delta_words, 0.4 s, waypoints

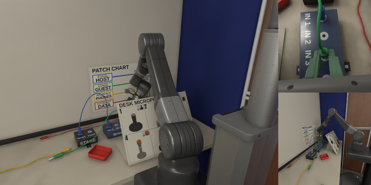R -86 545 1047, -55 78 -30, -48 0 88, 14. Base. Camera 631, 0 34 94, 100 -1 0

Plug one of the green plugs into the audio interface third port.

R down 12 tipright 1 close 14 B500500500
